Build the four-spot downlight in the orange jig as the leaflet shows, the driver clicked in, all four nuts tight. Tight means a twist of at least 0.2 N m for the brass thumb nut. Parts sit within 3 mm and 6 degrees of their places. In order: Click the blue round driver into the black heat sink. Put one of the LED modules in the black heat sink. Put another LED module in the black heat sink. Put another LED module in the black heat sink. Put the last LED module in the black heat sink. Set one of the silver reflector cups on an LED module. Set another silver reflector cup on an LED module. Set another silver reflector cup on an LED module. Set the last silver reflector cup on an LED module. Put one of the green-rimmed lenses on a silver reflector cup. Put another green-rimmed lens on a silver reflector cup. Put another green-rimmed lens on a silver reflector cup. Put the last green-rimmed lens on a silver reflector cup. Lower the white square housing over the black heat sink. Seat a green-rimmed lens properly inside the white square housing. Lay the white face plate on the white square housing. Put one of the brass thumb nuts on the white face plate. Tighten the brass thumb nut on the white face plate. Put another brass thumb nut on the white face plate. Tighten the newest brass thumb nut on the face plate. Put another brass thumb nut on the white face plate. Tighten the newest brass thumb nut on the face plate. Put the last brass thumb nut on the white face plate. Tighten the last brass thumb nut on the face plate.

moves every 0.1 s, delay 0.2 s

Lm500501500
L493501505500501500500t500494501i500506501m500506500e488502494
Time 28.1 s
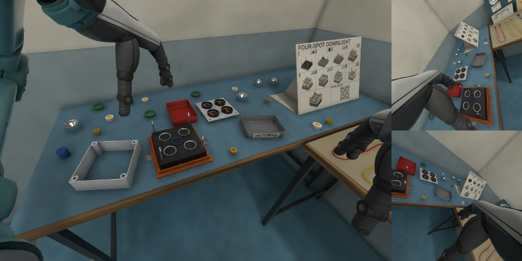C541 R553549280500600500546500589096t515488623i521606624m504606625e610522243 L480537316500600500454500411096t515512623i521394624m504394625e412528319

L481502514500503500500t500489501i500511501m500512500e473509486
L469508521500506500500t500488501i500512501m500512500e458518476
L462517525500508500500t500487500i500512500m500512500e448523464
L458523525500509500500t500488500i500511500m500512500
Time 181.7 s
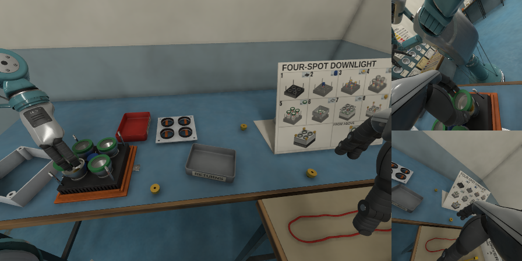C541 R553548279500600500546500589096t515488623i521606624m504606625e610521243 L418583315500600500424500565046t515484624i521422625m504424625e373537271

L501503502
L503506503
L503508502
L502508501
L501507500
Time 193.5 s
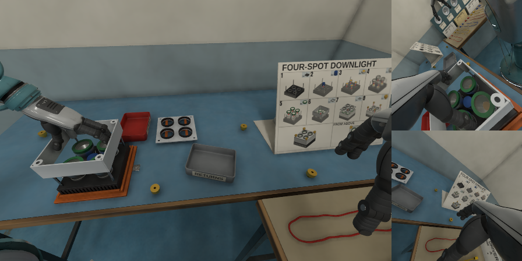C541 R553548279500600500546500589096t515488623i521606624m504606625e610521243 L423580324493600503401494490096t519505623i521373609m504379615e372530260

L500518500t513551454m496466473
L500517501t514552454
L500515501
L500512500
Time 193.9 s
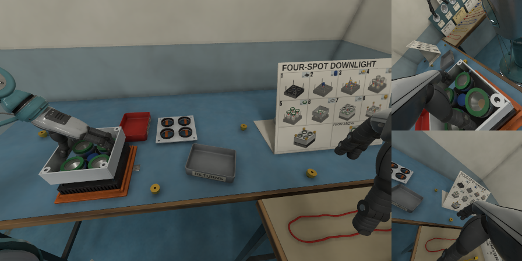C541 R553548279500600500546500589096t515488623i521606624m504606625e610521243 L423589324493600502401494490096t519505623i521373609m504378615e371532261

L500508499m495467473
L500505499t513552455
L501503499i501482484
hold
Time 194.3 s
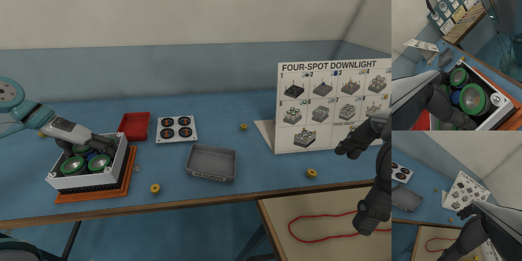C541 R553548279500600500546500589096t515488623i521606624m504606625e610521243 L423593324493600503401494490096t519505623i521373609m504378615e371532261

hold
L502501500
L504501500t505542474i500491494m497484492
L505501501t498528488i500501502m499497501
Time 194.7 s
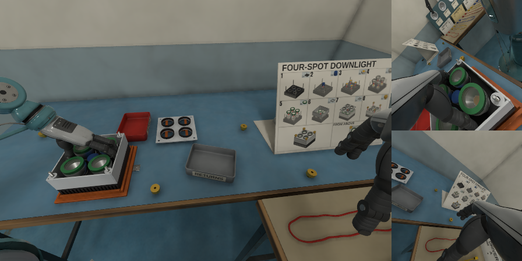C541 R553548279500600500546500589096t515488623i521606624m504606625e610521243 L423594324493600503401493490096t520505623i521373609m504378615e372532262

L505501501t495524490i500503503m499500502
L504502501t495521490i500504503m499498500
L503502502t496516492i500504503m500496498
Lt496512494i500502501m500497498
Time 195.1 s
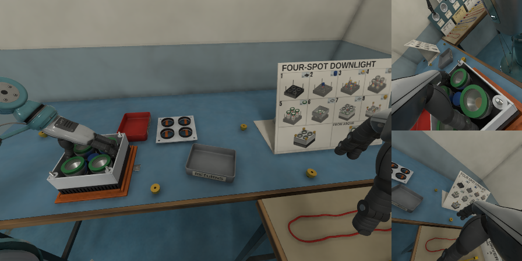C541 R553548279500600500546500589096t515488623i521606624m504606625e610522243 L425593325495600503401495489096t519512622i521379614m504386620e371532262

Lt498496502i499511505m499500500
L501501501t498485504i499516506m499502500
Lt498492503i499510505m499499500
Lt499516493i500492497m500490497
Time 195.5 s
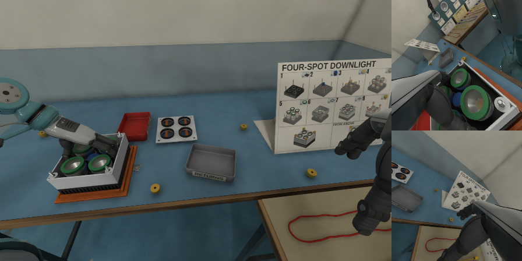C541 R553548279500600500546500589096t515488623i521606624m504606625e610521243 L425594325494600503401495489096t516509622i521390619m504390620e372532263

Lt496521492i501488496m500490497
Lt499514495i501494499m500493499
Lt499504500i500505505m500498502
Lt498500502i500511507m500502504
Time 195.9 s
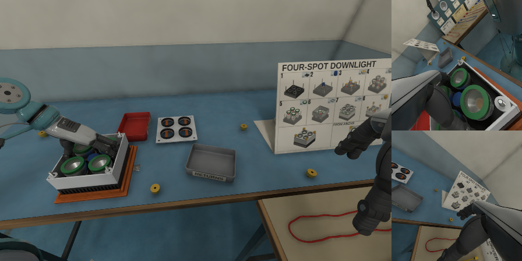C541 R553548279500600500546500589096t515488623i521606624m504606625e610521243 L426594325494600503401494489096t515514621i521383617m504389620e372532263

Lt500498501i500510505m500504504
Lt502498501m500504503
Lt501499500i500503501
hold
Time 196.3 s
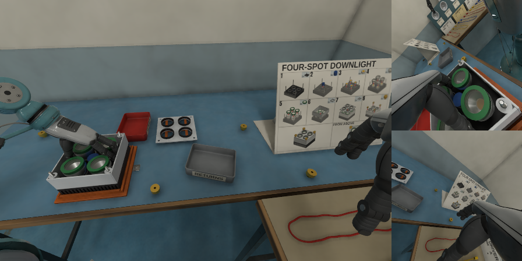C541 R553548279500600500546500589096t515488623i521606624m504606625e610521243 L426594325494600503401494489096t515512623i521393624m504392625e372532263

Lt499500500m500501500
hold
hold
hold
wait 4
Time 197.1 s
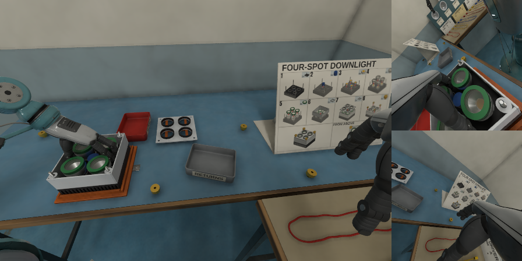C541 R553548279500600500546500589096t515488623i521606624m504606625e610521243 L426594325494600503401494489096t515512623i521395624m504394625e372532263

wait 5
Li501501500
Li501502500
Li501502500
Li500499500
hold
Li499498500
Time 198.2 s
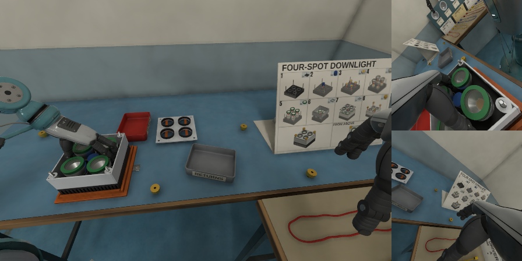C541 R553548279500600500546500589096t515488623i521606624m504606625e610521243 L426594325494600503401494489096t515512623i522397624m504394625e372532263

hold
hold
hold
L501498500500500499500
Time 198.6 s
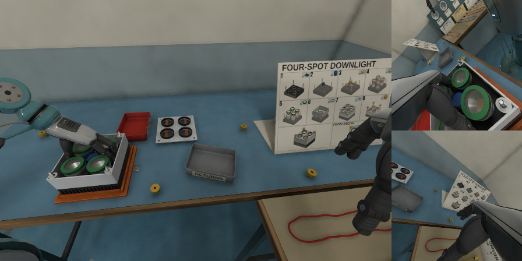C541 R553548279500600500546500589096t515488623i521606624m504606625e610521243 L426594325494600503401494489096t515512623i521394624m504394625e372532263

L501496500
L501494500499500499500
L501492500499500498500
L501490500
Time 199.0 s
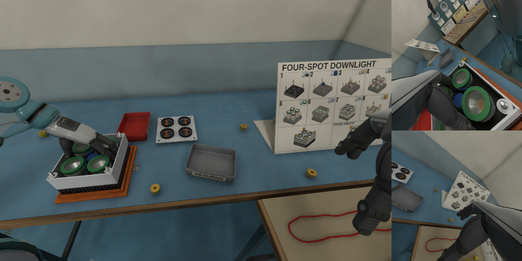C541 R553548279500600500546500589096t515488623i521606624m504606625e610521243 L426592325495600502401495489096t515512623i521394624m504394625e372532263

L500489499500500499500
L500488499499500499500
L501487500499500498500
L501487501
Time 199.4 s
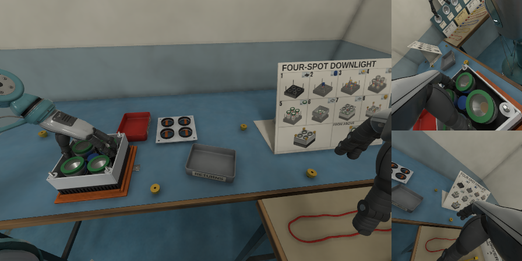C541 R553548279500600500546500589096t515488623i521606624m504606625e610521243 L426588325497600501401497489096t515512623i521394624m504394625e371532262

L500488500499500499500
L499491500499500499500
L500494500500500498500
hold
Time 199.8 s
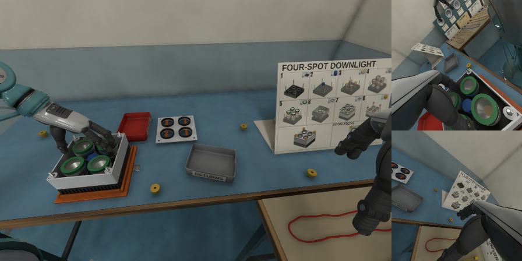C541 R553548279500600500546500589096t515488623i521606624m504606625e610521243 L426583325499600500401499489096t515512623i521394624m504394625e371532262

hold
L500500500
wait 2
L505489496499501500500t500489501i500505501m500506500
L511480490t500484501i500511501m500511500
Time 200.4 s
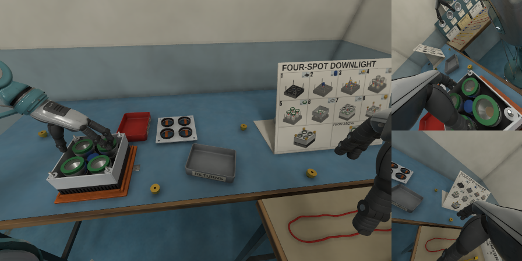C541 R553548279500600500546500589096t515488623i521606624m504606625e610521243 L427582325500600501401500489096t515512623i521394624m504394625e371532262

L518486482500502500500t500485501i500512501m500512500
L521498477t500487500i500512500m500512500
L516508482500501500500t500487500i500512500m500512500
L509512491t500487500i500511500m500512500
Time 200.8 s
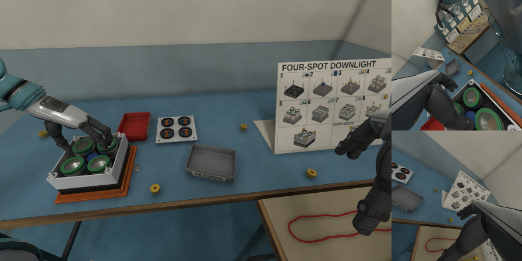C541 R553548279500600500546500589096t515488623i521606624m504606625e610521243 L432577319500600500400500491076t515497624i521406626m504405625e371531260

L504511498t500488500i500511500m500512500
L501507500t500490500i500512500m500512500
Lt500492500i500512500m500512500
Lt501493499i500506499m500503499
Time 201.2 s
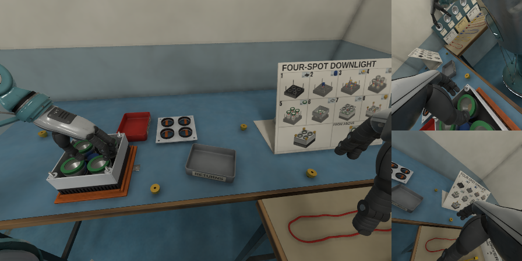C541 R553548279500600500546500589096t515488623i521606624m504606625e610521243 L436581316500600500400500492042t515480624i521423626m504423625e371531259

L500500501t500502500i500502500m500501500
Lt500501500i500502500m500501500
Lt501486497i500512498m500507499
Lt500499500i500501500m500502500
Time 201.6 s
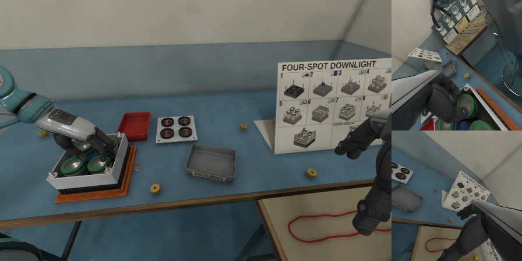C541 R553548279500600500546500589096t515488623i521606624m504606625e610521243 L436581316500600500400500492034t515477624i521429625m504427625e371531259

L500502500m500501500
L500505500
L500507500t500503501
L501507500
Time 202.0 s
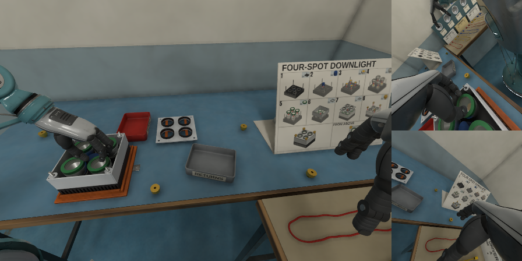C541 R553548279500600500546500589096t515488623i521606624m504606625e610521243 L436582316500600500400500492028t515474624i521432625m504431625e371531259

L501505500
L500504501
L500503500
L500503500
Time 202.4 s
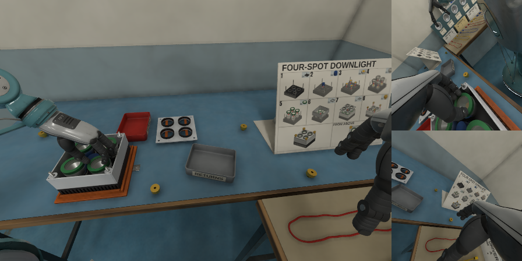C541 R553548279500600500546500589096t515488623i521606624m504606625e610521243 L436584316500600500400500492030t515476625i521431625m504431625e371531259

hold
hold
Li501500500
hold
hold
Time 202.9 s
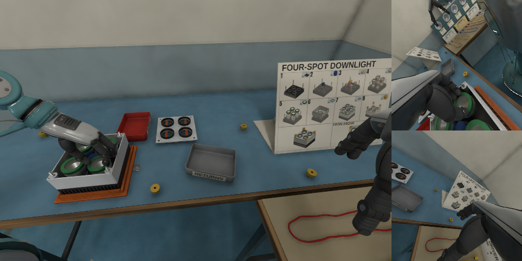C541 R553548279500600500546500589096t515488623i521606624m504606625e610521243 L436585316500600500400500492030t515476625i521431625m504431625e371531259

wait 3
L500501500t500499499
L501501501
L501501502i499500500
L501501502
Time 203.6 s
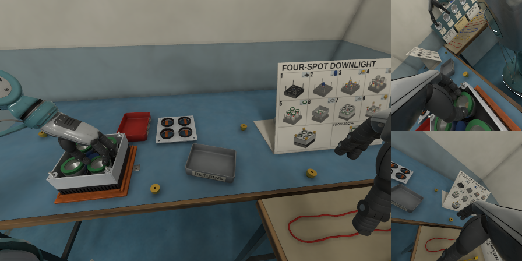C541 R553548279500600500546500589096t515488623i521606624m504606625e610521243 L436585316500600500400500492030t515476624i522431625m504431625e371531259

Lt500498500i499502500
Lt500492499i500505499m500502500
Lt501487497i500508498m500504499
L500500500t500503501i500498501m500500501
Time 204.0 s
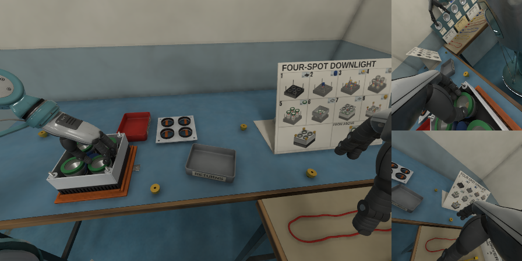C541 R553548279500600500546500589096t515488623i521606624m504606625e610521243 L436585317500600500400500492028t515474624i521432625m504431625e371531260

L500500500m500498501
Lt499509502i500494501
hold
L500500500t500503500i501497500
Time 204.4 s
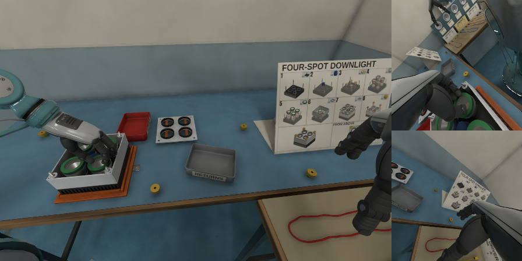C541 R553548279500600500546500589096t515488623i521606624m504606625e610521243 L436585317500600500400500492026t515473624i521433625m504431625e371531260

L500499500
L500496500t500506500i500495500m500494500
L499492500t500510500i500490500m500489500
L499490500t500514500i500487500m500486500
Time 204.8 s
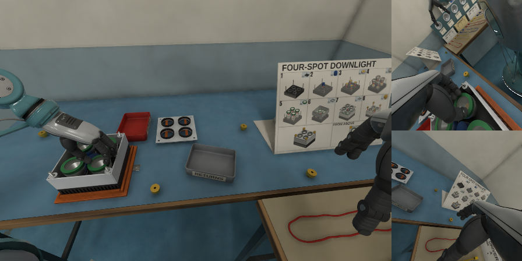C541 R553548279500600500546500589096t515488623i521606624m504606625e610521243 L436585317500600500400500492031t515476624i521430625m504431626e371531260

L500490500t500510500
L500492500
L500495500
hold
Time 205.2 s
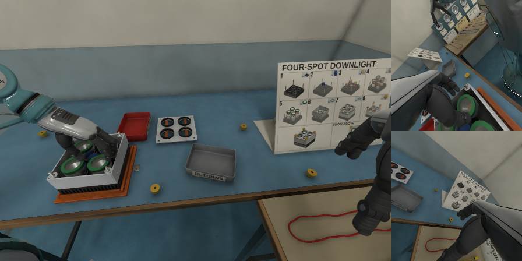C541 R553548279500600500546500589096t515488623i521606624m504606625e610521243 L436581317500600500400500492056t515489624i522417625m504417626e371531260

hold
hold
L498505499t500493500i500506500m500506500
L496509499t500487500i500511500m500511500
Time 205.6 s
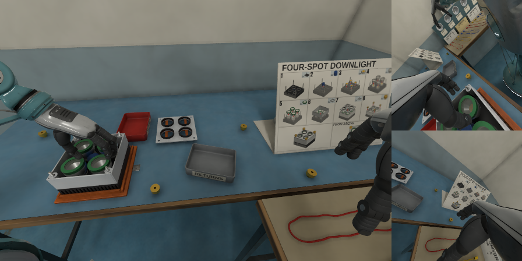C541 R553548279500600500546500589096t515488623i521606624m504606625e610521243 L436580317500600500400500492059t515490624i522416625m504416626e371531260

L497509499t500487500i500512500m500512500
L499508500t500496500i499502500m500501500
L500507500t501484497i499510498m500505498
L500505500t500499500i500503500m500504500
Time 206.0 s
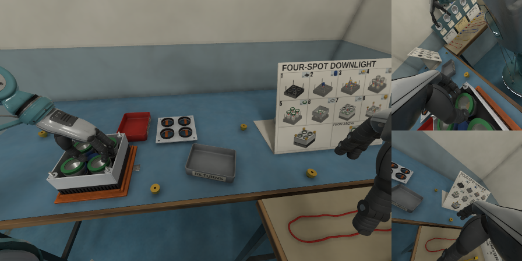C541 R553548279500600500546500589096t515488623i521606624m504606625e610521243 L435583316500600500400500492037t515479624i521427625m504427626e371531259

L500504500t501492498i500507499m500506499
Lt502481494i500515496m500510498
Lt500504501i500499500m499500500
Li500494502m500498501
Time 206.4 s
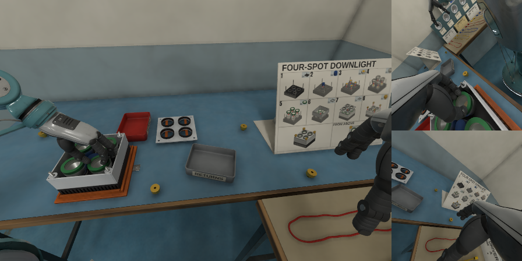C541 R553548279500600500546500589096t515488623i521606624m504606625e610521243 L435585316500600500400500492017t516467622i521436624m504433624e371531259

hold
Li500496501
L500501501i500497500m500499500
hold
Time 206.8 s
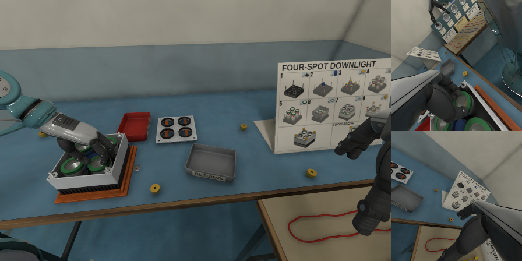C541 R553548279500600500546500589096t515488623i521606624m504606625e610521243 L435585316500600500400500492029t515476624i521431625m504431625e371531259

hold
L500501500
hold
hold
L501501500i500499501
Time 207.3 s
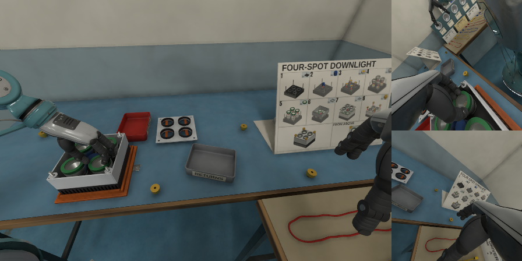C541 R553548279500600500546500589096t515488623i521606624m504606625e610521243 L435585317500600500400500492031t515476624i521430625m504430625e371531259

L501500500499501500500
hold
L501498501500500500500
L500495500
L500492500
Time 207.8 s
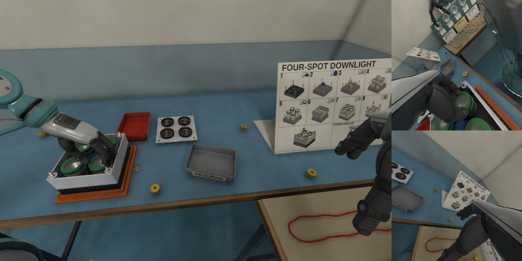C541 R553548279500600500546500589096t515488623i521606624m504606625e610521243 L435585317500600499400500493031t515477624i521430626m504430625e371531260

L500490500i500501499
L501493500
hold
hold
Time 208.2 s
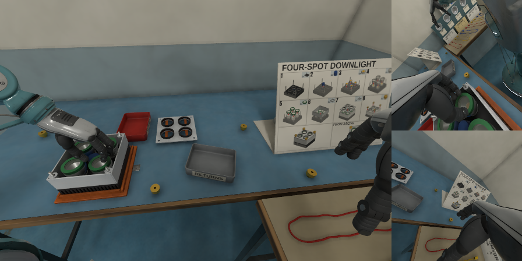C541 R553548279500600500546500589096t515488623i521606624m504606625e610521243 L435582317500600500400500492031t515477624i521430625m504430625e371531260

hold
L507494509500497500500
L516489519500493500500t500503500i500496500m500497500
L525493530500488500500t500508500i500491500m500491500
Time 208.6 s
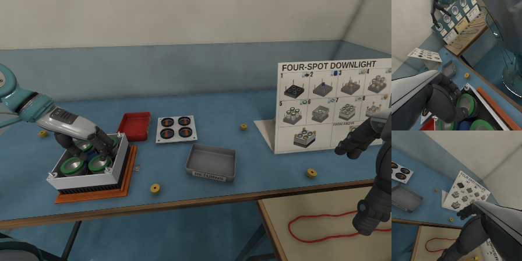C541 R553548279500600500546500589096t515488623i521606624m504606625e610521243 L436581317500600500400500492031t515477624i521430625m504430625e371531260

L531500538500484500500t500514500i500486500m500486500
L535506541500483499500t500517500i500484500m500483500
L536509542501483499500t500517500i500484500m500484500
L535512542501483500500
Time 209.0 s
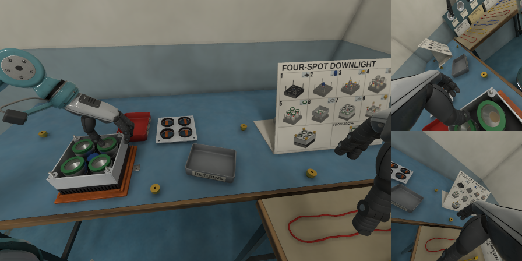C541 R553548279500600500546500589096t515488623i521606624m504606625e610521243 L447579330500600499403500474052t515487625i521419625m504419625e374532273

L534513541501483500500
L533514540501483500500
L533514540501483500500
L533516539501483500500e530521535
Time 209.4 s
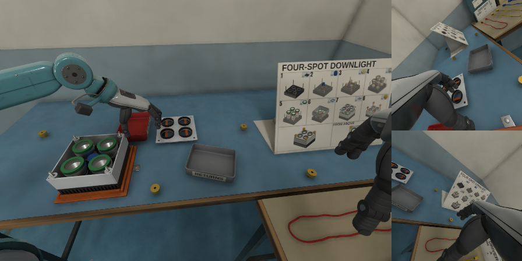C541 R553548279500600500546500589096t515488623i521606624m504606625e610521243 L461584348500600499413500451079t515501625i521406625m504406625e381541292

L532518539501483500500
L530518537501484501500
L526518534501485501500
L519516526501489500500
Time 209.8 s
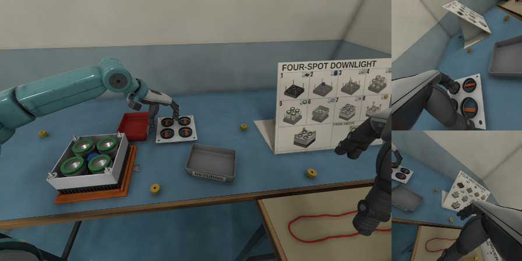C541 R553548279500600500546500589096t515488623i521606624m504606625e610521243 L476592366501600498429499430080t515501624i521406625m504406625e398552311

L511514516501493500500
L504510508
L501506503
L500503500501500500500
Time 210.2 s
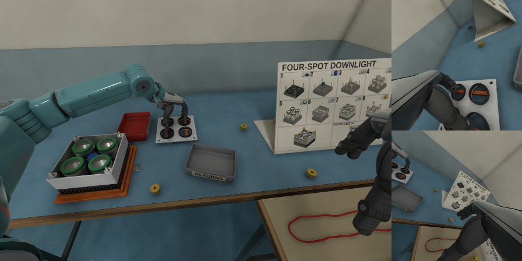C541 R553548279500600500546500589096t515488623i521606624m504606625e610521243 L482597373501600499437499422080t515501624i521406625m504406625e405556316

hold
hold
hold
L499505500
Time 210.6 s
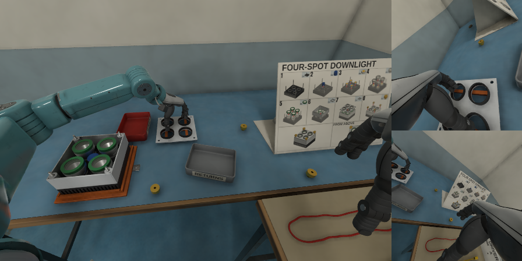C541 R553548279500600500546500589096t515488623i521606624m504606625e610521243 L482598374501600500437500422080t515501624i521406625m504406625e406556316

L498509500
L498512500
L499511500t500498500i500504500m500503500
L499508500t500492500i500509500m500509500
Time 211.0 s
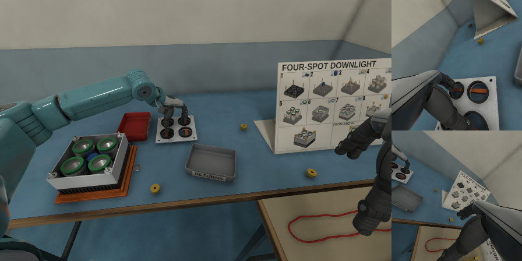C541 R553548279500600500546500589096t515488623i521606624m504606625e610521243 L482601374501600500437500422080t515501624i521406625m504406625e405557315

L500505500t500488500i500513500m500512500
Lt500489500i500513500m500512500
Lt500489500i500511500m500512500
Lt500490500i500498500m500505500
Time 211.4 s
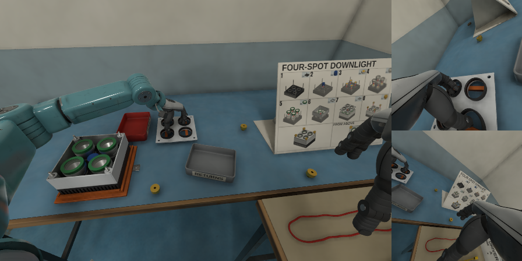C541 R553548279500600500546500589096t515488623i521606624m504606625e610521243 L481604374501600500437500422061t515492625i521417625m504416625e405558315

Lt500501500i501500500m500499500
Lt500495499i500505499m500501499
Lt500489499i500513499m500505499
Lt501483498i499514499m500507499
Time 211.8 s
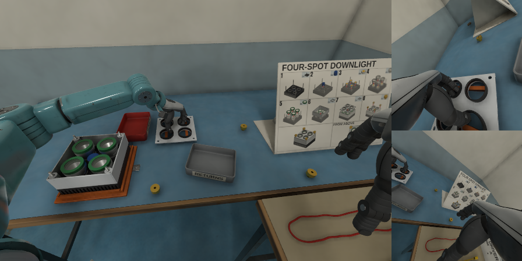C541 R553548279500600500546500589096t515488623i521606624m504606625e610521243 L481604373501600500437500422052t515488625i521421625m504420625e405558315

L499492499i499511499
L498476498t502480497i500513498m500508499
L494462495
L488455490
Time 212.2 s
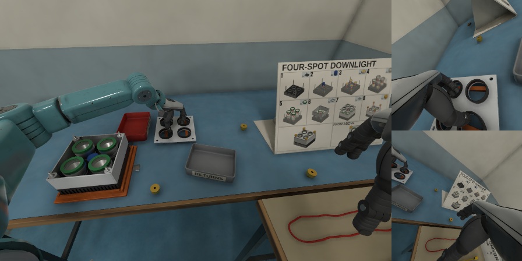C541 R553548279500600500546500589096t515488623i521606624m504606625e610521243 L481602373500600499437500422049t515487624i520424626m504423625e405558315

L481456483t501480497
L474461477
L469469471
L466476467
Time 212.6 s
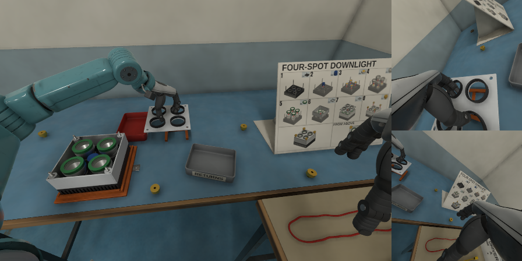C541 R553548279500600500546500589096t515488623i521606624m504606625e610521243 L475584368501600500437500422048t515487624i521424626m505423626e400552313

L463482466
L460487465500499500500
L459492464
L459496464e472478444
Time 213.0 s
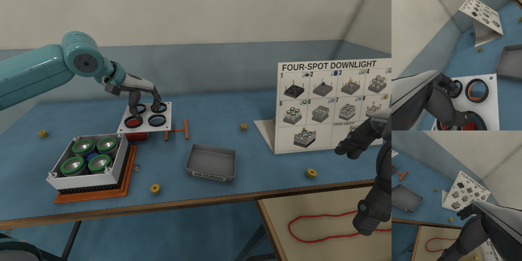C541 R553548279500600500546500589096t515488623i521606624m504606625e610521243 L461574354501600501438501422048t515487624i521424626m505423626e387544300

L460499464
L460500464499500500500
L460503465
L463506468
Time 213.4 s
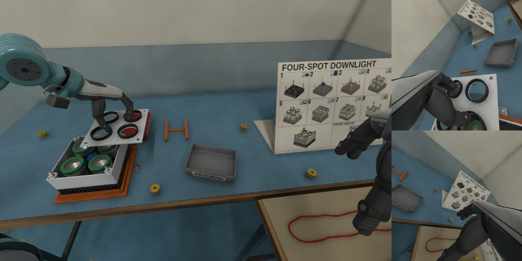C541 R553548279500600500546500589096t515488623i521606624m504606625e610521243 L444573339501600501438501421048t515487624i521424626m505423626e374534276

L470509475
L479511483e500502469
L488511491
L494508497
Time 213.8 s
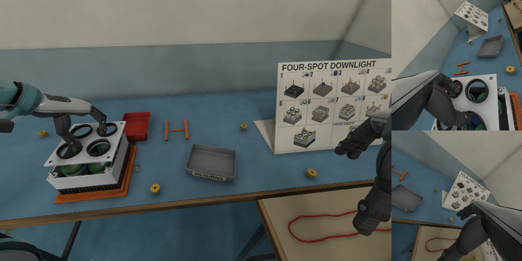C541 R553548279500600500546500589096t515488623i521606624m504606625e610521243 L429576326501600501438501421048t515487624i521424626m505423626e371530249

L498504499
hold
L500500500
hold
